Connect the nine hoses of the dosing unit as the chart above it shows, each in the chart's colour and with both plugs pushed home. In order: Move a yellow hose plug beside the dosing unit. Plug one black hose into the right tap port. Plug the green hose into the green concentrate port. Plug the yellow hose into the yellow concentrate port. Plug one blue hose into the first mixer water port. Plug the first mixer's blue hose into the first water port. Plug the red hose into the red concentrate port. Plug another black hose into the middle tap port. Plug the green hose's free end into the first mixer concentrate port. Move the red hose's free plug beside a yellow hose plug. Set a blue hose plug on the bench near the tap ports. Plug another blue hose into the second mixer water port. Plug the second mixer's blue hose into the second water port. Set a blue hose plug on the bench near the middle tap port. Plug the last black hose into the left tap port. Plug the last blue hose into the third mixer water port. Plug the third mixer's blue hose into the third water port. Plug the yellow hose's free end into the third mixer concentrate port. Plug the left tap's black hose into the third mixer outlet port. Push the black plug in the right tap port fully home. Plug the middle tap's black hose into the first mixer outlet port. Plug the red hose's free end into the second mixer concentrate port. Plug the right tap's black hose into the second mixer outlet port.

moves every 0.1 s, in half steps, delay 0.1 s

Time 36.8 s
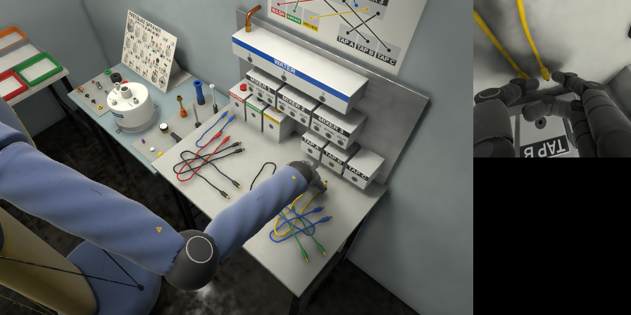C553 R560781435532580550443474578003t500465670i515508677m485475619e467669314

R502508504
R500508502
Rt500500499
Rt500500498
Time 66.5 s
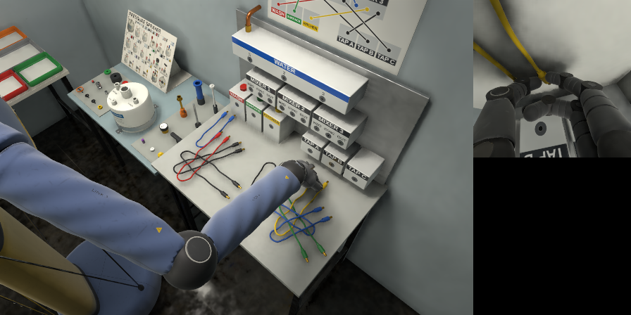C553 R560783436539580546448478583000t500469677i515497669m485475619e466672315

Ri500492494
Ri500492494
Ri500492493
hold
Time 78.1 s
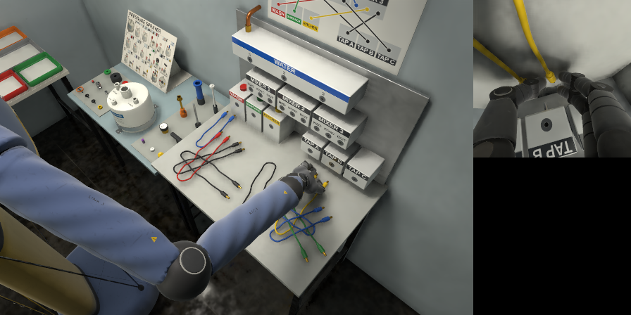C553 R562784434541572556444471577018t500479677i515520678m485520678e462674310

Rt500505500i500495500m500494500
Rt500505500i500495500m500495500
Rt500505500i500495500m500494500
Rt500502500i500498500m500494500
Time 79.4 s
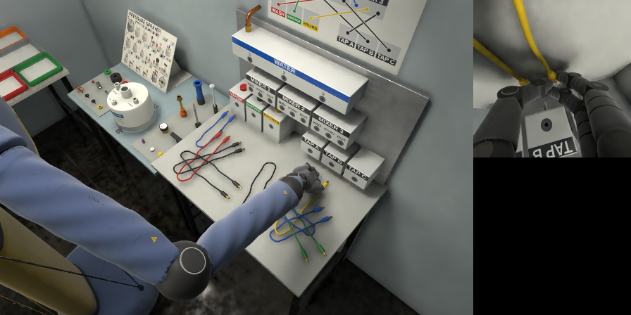C553 R562783434541572556444471577000t500491675i515515678m485503674e462674310

Rm500490494
hold
Rm500491494
Rm500491494
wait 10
R498490500
R498486500
R498480500
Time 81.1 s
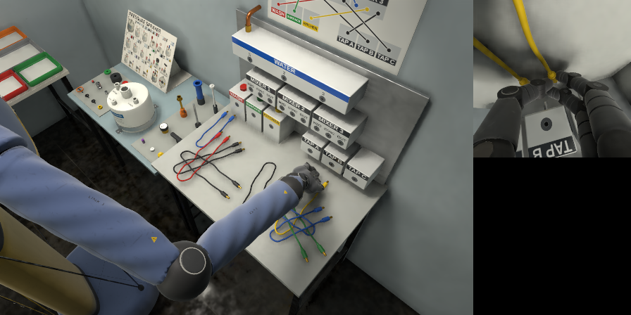C553 R563783434541572556444471577000t500491675i515515678m485501672e462674310

R496476500
R496472500
R496470500
R494468500
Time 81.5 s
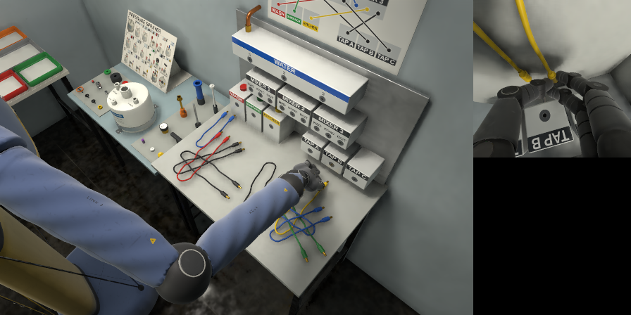C553 R562778434541572556444471578000t500491675i515515678m485501672e463672308

R492466502
R490468500
R490468498
R488468498
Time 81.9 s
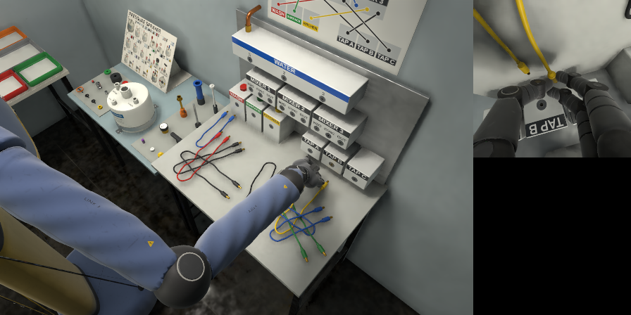C553 R561772434541572556444471578000t500491675i515515678m485501672e463669306

R486466500
R486470500
R490474500
R492482500
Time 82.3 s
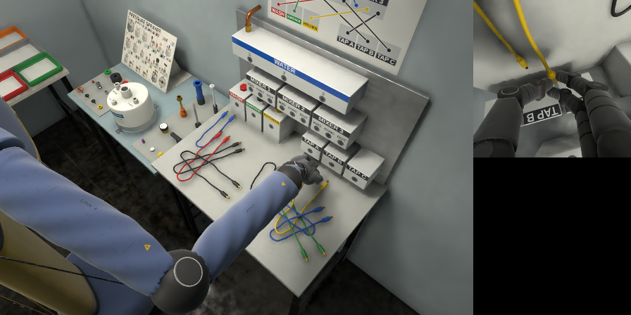C553 R559766434541572556444471578000t500491675i515514678m485501672e463666302

R494486502
R494492502m500490493
Rm500489493
R498496500
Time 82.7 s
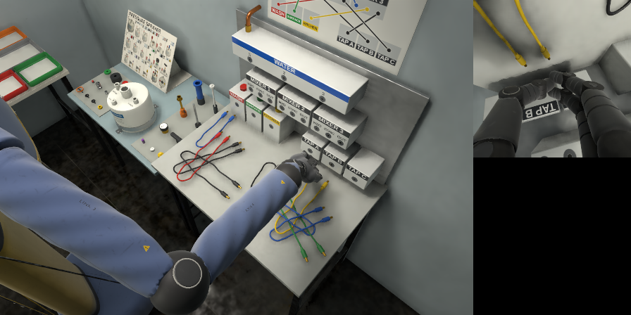C553 R558765434541572556444471578000t500494674i515504674m485502672e463664301

R498496500m500489493
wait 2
Rm500488493
Rt500511495i500492496m500490494
Rt500495504i500508504m500506504
Rt500464512i500534511m500533513
Rt500437510i500568508m500566512
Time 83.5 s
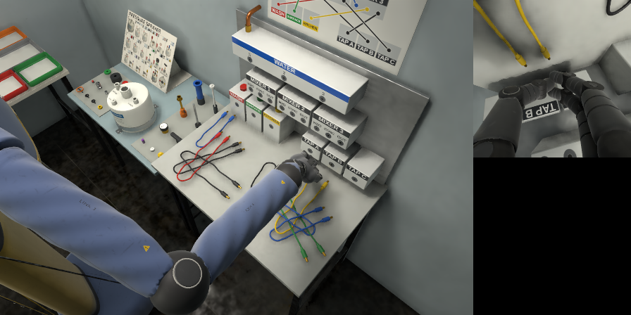C553 R558765434541572556444471577000t500493674i515505675m485503672e463664301

Rt500430502i500566503m500568506
Rt500448492i500545496m500546498
Rt500472492i500528493m500528494
Rt500486494i500517494m500519494
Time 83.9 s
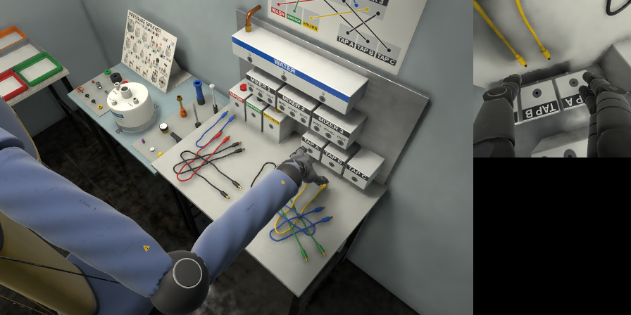C553 R558765434541572556444471577128t500422682i515573683m485572684e463664301

Rt500495498i500511496
Rt500503499i500498499m500500498
Rt500511499i500489499m500490499
Rt500511500i500488500m500489500
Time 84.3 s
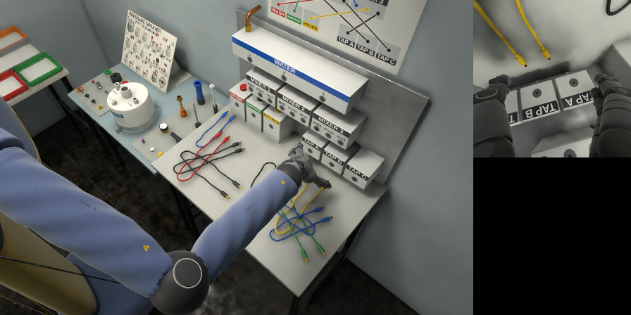C553 R558765434541572556444471577152t500410677i515588678m485588678e463664301

Rt500511499i500490499m500490499
Rt500508500i500489500m500489500
Rt500506500i500488500m500489500
Rt500505500i500488500m500488500
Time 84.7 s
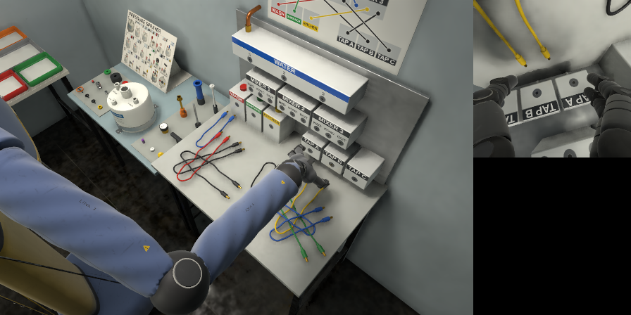C553 R558765434541572556444471577126t500425677i515573678m485573678e463664301

Rt500506500i500488500m500489500
Rt500507500i500488500m500489500
Rt500508500i500488500m500488500
Rt500509500i500488499m500488500
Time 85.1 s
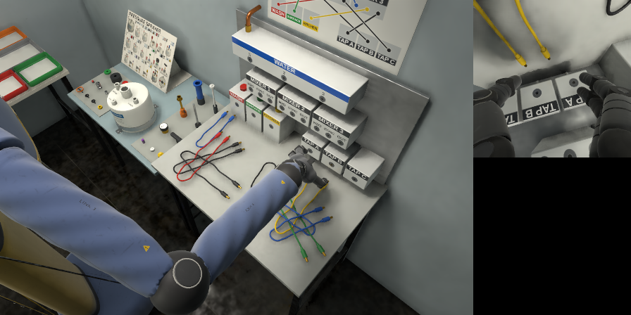C553 R558765434541572556444471577104t500432677i515558678m485559678e463664301

Rt500509499i500488493m500488496
Rt500509499i500488488m500488490
Rt500509500i500487484m500488485
Rt500510500i500489488m500488486
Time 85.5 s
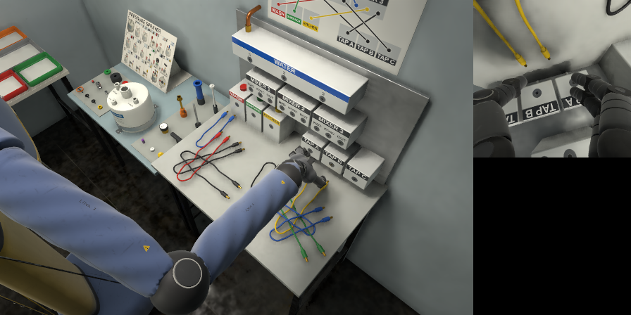C553 R558765434541572556444471577078t500442676i515542672m485543674e463664301

Rt500512493i500489494m500489491
Rt500512488i500490498m500490496
Rt500512484i500493500m500490499
Rt500512488i500495500m500495500
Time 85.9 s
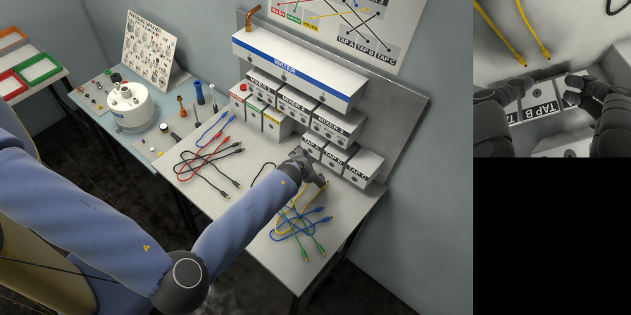C553 R558765434541572556444471577049t500457670i515528660m485529660e463664301

Rt500509493i500495500m500495500
Rt500507498m500496500
Rt500505500
Rt500505500
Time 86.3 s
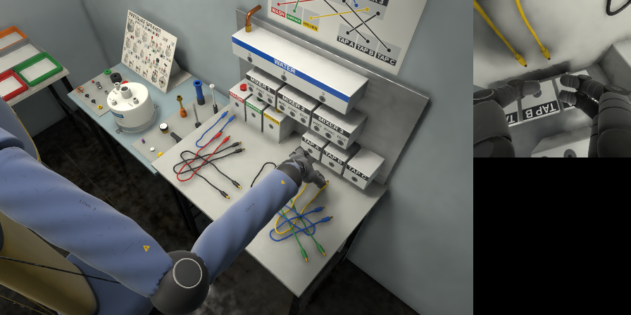C553 R558765434541572556444471577030t500469658i515521660m485522660e463664301

Rt500506500
Rt500505500
Rt500501500i500499500m500499500
Rt500501500i500501500m500501500
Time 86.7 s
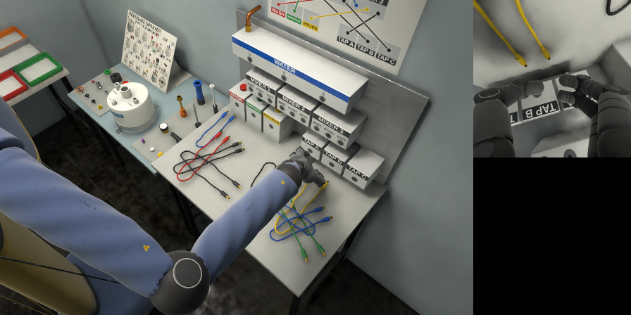C553 R558765434541572556444471577022t500476659i515520660m485520660e463664301

Rt500502500i500501500m500501500
Rt500502500
hold
hold
Ri500499500m500499500
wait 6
Rt500499501i500501501m500501501
Rt500489510i500512510m500512510
Rt500466520i500535519m500535519
Rt500447519i500556518m500556518
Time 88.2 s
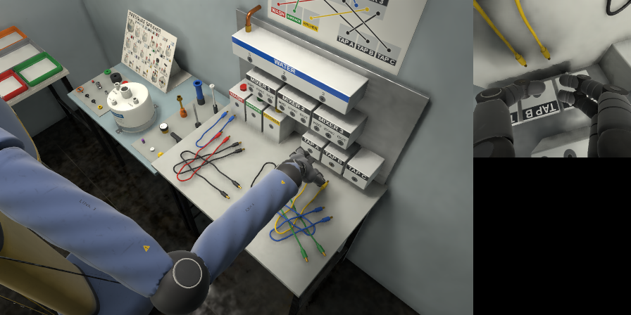C553 R558765434541572556444471577025t500475661i515523663m485523663e463664301

Rt500444508i500552509m500552509
Rt500464499i500532500m500532500
Rt500481496i500517497m500517497
Ri500509498m500509498
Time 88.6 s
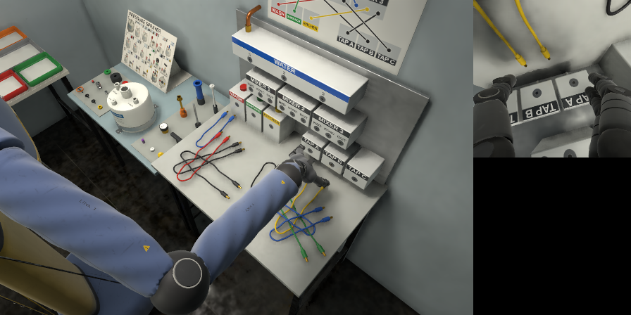C553 R558765434541572556444471577144t500415679i515581681m485581681e463664301

hold
Rt500505499i500495499m500495499
R496498500502500500500t500512500i500488500m500488500
R496500500504500498500t500511499
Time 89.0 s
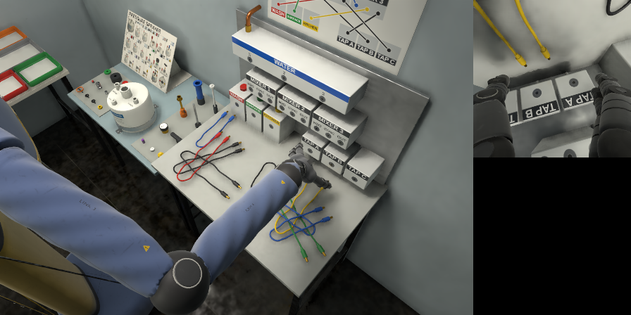C553 R558765434541572556444471577152t500410677i515589679m485588679e463664301

R496502498504498498500t500510499i500490499m500490499
R496504498506498498500t500507499i500490499m500490499
R496506498508498498500t500507500i500489499m500489499
R496508498510496498500t500506500i500488500m500488500
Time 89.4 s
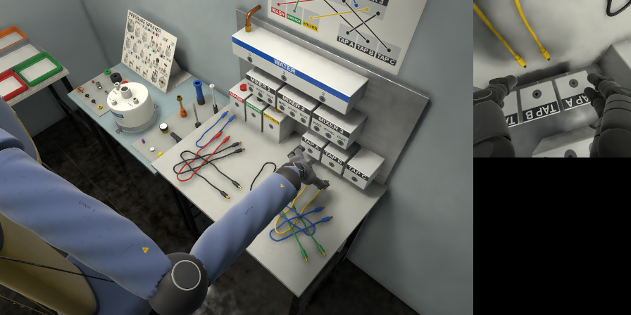C553 R558766434541570559443469576127t500424676i515573678m485573678e462665300

R496508498510496498500t500507500i500487500m500487500
R496510496510496496500t500507500i500487500m500487500
R496508498510496496500t500508500i500488500m500488500
R496508498510498498500t500509500i500488500m500488500
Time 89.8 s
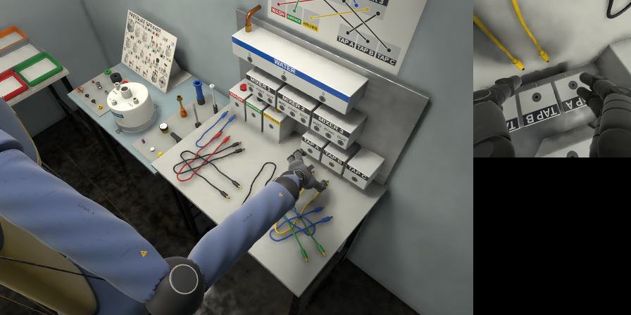C553 R558768434540565565440465572104t500432676i515558678m485558678e460667299

R496508498512498498500t500509500i500488500m500488500
R498508498512498496500t500510500i500488500m500488500
R496508498508496498500t500510500i500488500m500488500
R496504498506498498500t500510500i500488500m500488500
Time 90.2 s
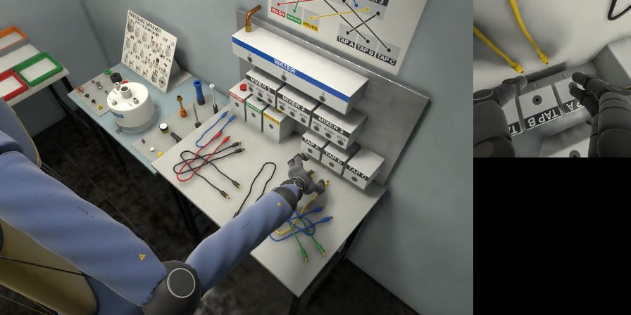C553 R558771433540559570438461568079t500443676i515544678m485544678e458670298

R498500498506500498500t500512500i500488500m500488500
R498500500t500512500i500488500m500488500
Rt500512500i500488500m500488500
Rt500512500i500489500m500489500
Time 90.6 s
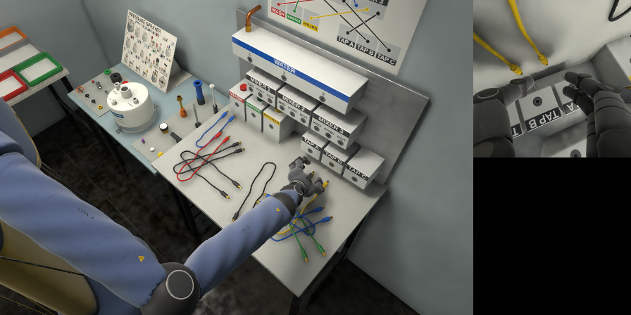C553 R558772433539556573437458566051t500456676i515530678m485530678e457672298

Rt500512500i500495500m500495500
Rt500512500i500495500m500495500
Rt500512500
Rt500501500
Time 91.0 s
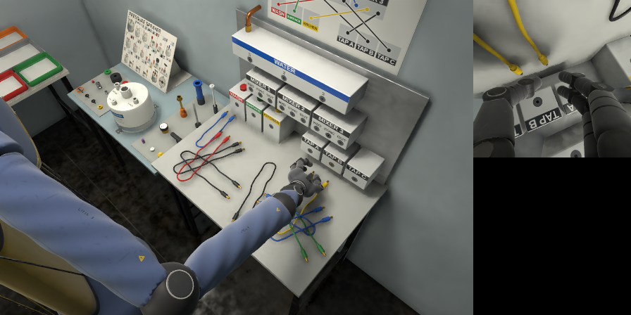C553 R558772433540556573437458566027t500471676i515521678m485521678e457672298

Rt500506498i500493498m500493498
Rt500504500i500499500m500499500
R498500500t500508498i500496498m500496498
R498502502t500498501i500503501m500503501
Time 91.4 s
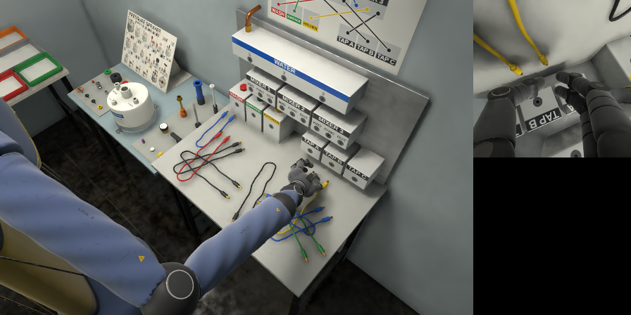C553 R558772433540556573437458566015t500478676i515515677m485515677e457672298

R498504502t500500501
R500506504
R500510504
R500512504
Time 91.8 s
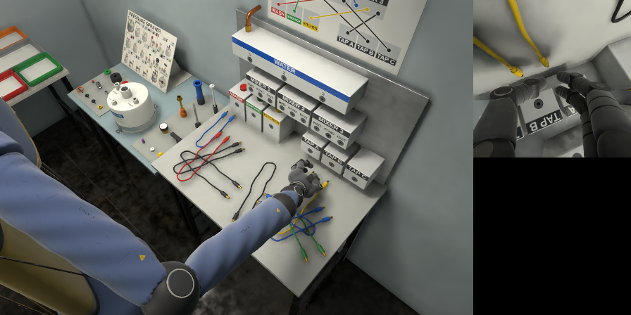C553 R558774433540556573437458566016t500479677i515518678m485518678e457673299

R500514502
R500514504
R500512504
R502512504
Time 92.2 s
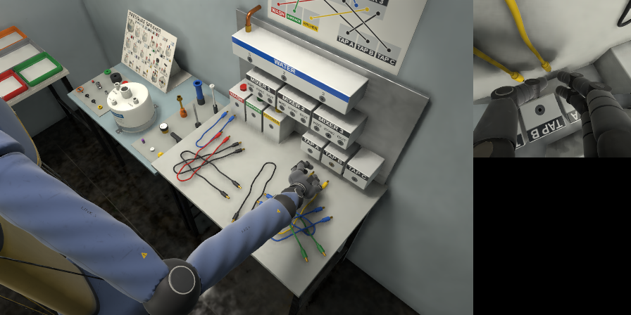C553 R559777434539556573437458566015t500480677i515518678m485518678e457675302

R502510502
R500508502
R498504502
R498502502
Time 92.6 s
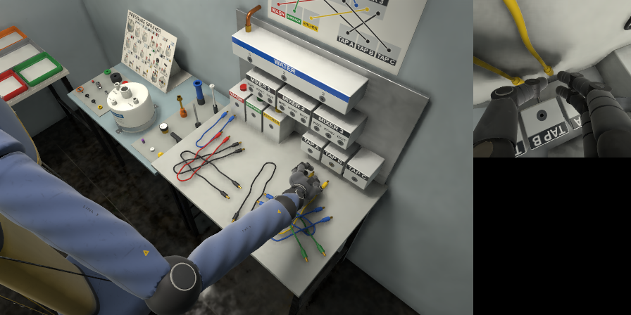C553 R559780435539556573437458566015t500480677i515518678m485518678e457677304

R498498500
hold
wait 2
R498498500
R498502500
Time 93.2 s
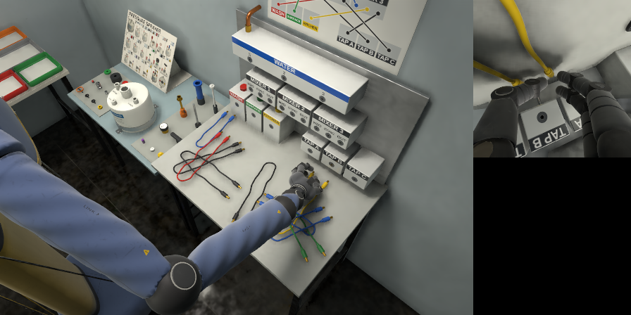C553 R559781435540556573437458566015t500480677i515518678m485518678e457678304

R498504500502498500500
R498506502
R498504502500500500500
R498504500
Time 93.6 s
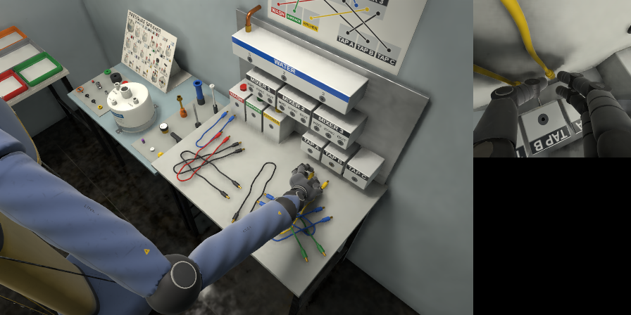C553 R560783435539555574437458565015t500480677i515518678m485518678e457679305

R498504500
R496506500
R496504500
R496496500
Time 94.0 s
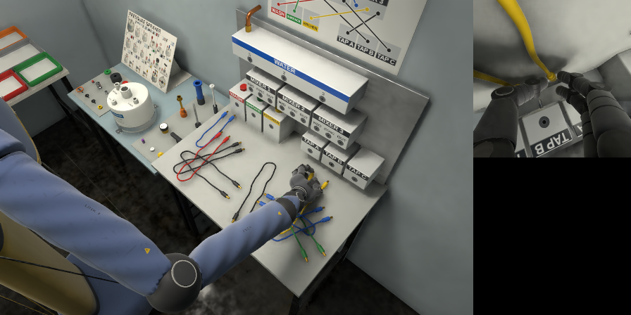C553 R560784435539555573437458565014t500481676i515518678m485518678e457680306

Rt500498501
hold
hold
hold
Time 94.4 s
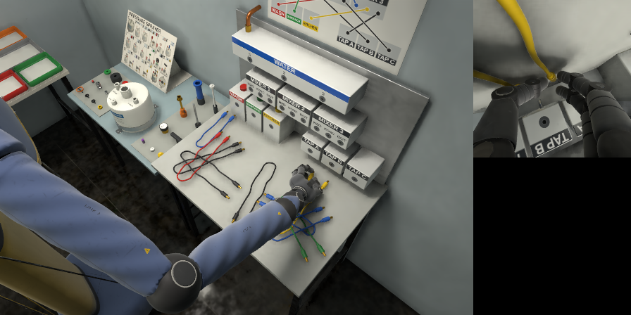C553 R560784435539556573437458565015t500481676i515518678m485518678e457679306

Rt500498500
hold
hold
hold
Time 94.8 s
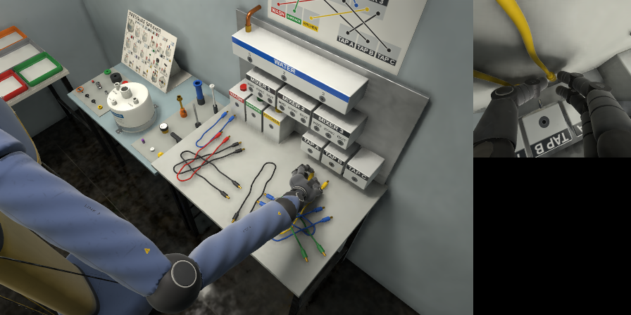C553 R560784435539556573437458565015t500480676i515518678m485518678e457679306

Rt500502501i500497500m500497500
Rt500504500i500495500m500495500
R496496502t500504500
Rt500505500i500495500m500495500
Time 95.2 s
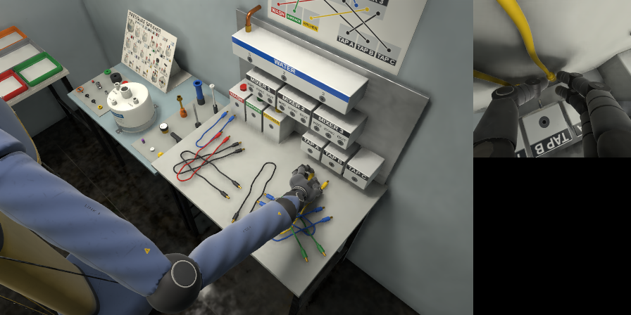C553 R560784435539556573437458565012t500482677i515516678m485516678e457679306

Rt500499500i500499500m500495500
Rt500499500m500495500
Rm500495500
Rt500505499i500497499m500499499
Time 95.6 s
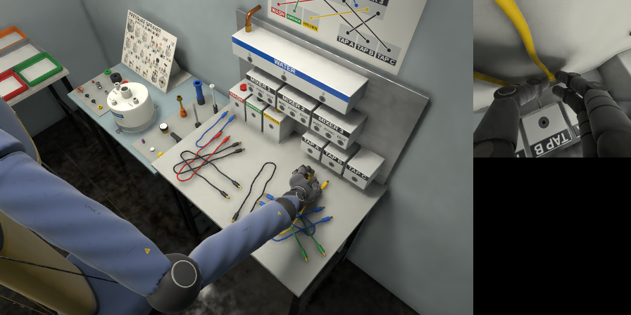C553 R560784435539556573437458565007t500483677i515514679m485510678e457679306

R498496500
Ri500496499
hold
Rt500502499i500495498
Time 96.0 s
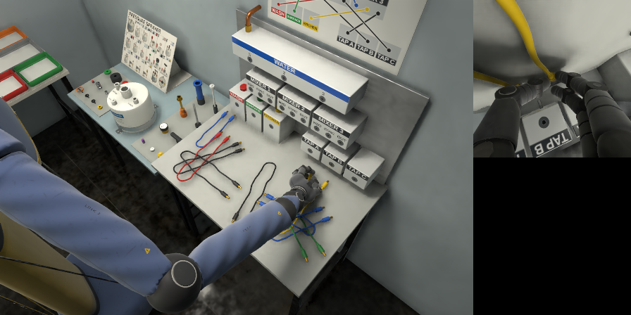C553 R560784435539556573437458565004t500485676i515514679m485509677e457679306

hold
R498498500500500498500
R498500500
hold
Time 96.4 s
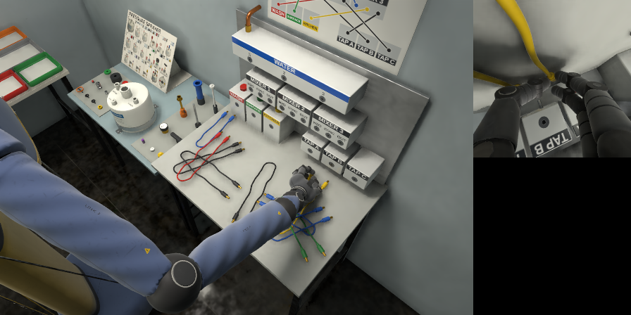C553 R560784435539555573437458565004t500485676i515514678m485509677e457680306

R496500500
R496500500498500498500
hold
R498500500
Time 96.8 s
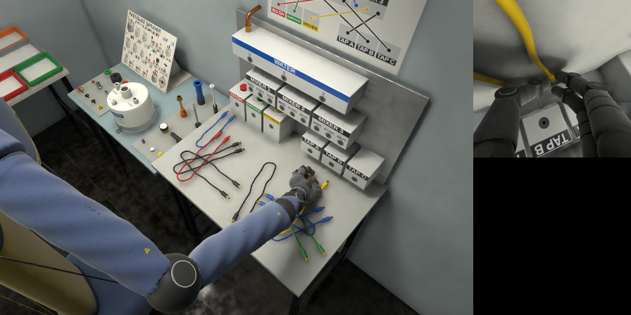C553 R560784435540555573437459566003t500485676i515514678m485509677e456680306

hold
R496500500m500499500
hold
hold
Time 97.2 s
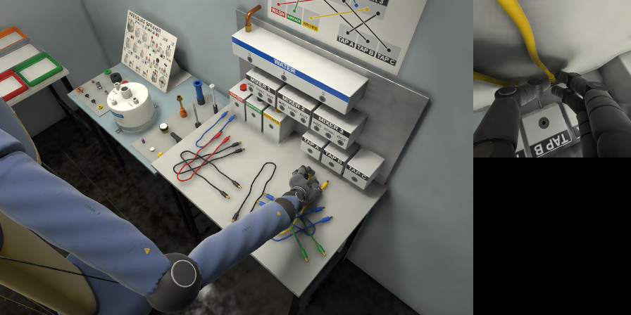C553 R560784435540556573436459566003t500486676i515514678m485509677e456680306

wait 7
R496502498
hold
R496504498
R496504500
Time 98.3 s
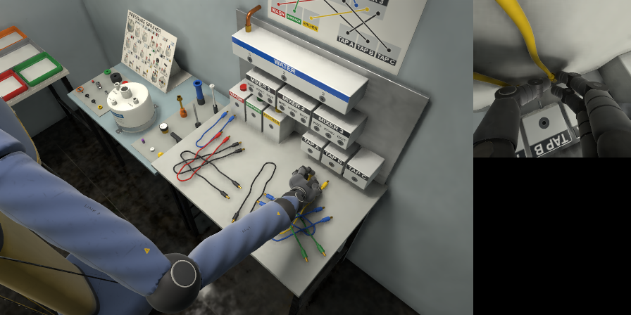C553 R560785435540555573436459566003t500486676i515514678m485508677e456680306

R496504500500500502500
hold
R496504500
hold
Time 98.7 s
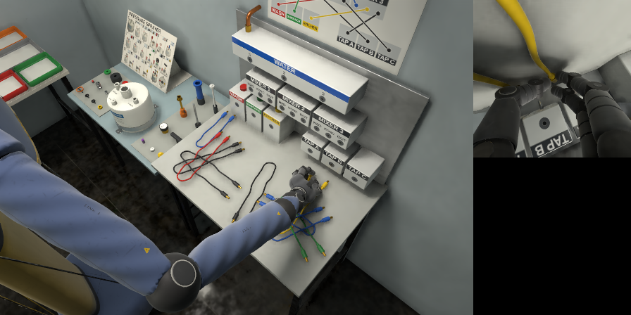C553 R560785435540555573437459566002t500487676i515515678m485508677e456680306

hold
R496502500
R496498500
R496492500
R496486500
R496480500i500493498
